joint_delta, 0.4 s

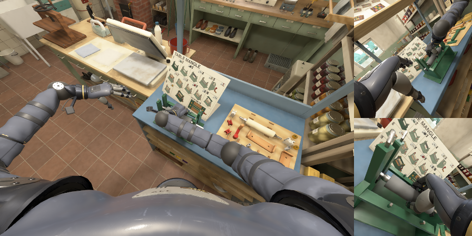R joints 34 -2 -68 77 -19 -96 89, 528 20 106, 17 -14 -98, 87 -45 21, 35, tips 15 22 124, 21 72 125, 4 72 125, -13 72 122, -27 68 110. L joints 15 62 -20 91 122 -59 -74, 499 309 251, 18 -40 -90, -38 82 -44, 96, tips 15 12 123, 21 -106 124, 4 -106 125, -13 -107 122, -28 -104 102. Torso joints 910. Base. Camera 119 4 746, 52 3 -85, 6 -100 0

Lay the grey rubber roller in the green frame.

R501500501504500497498503t500498500i500503500m500503500r500503500l500503500 L499501501501501500500500
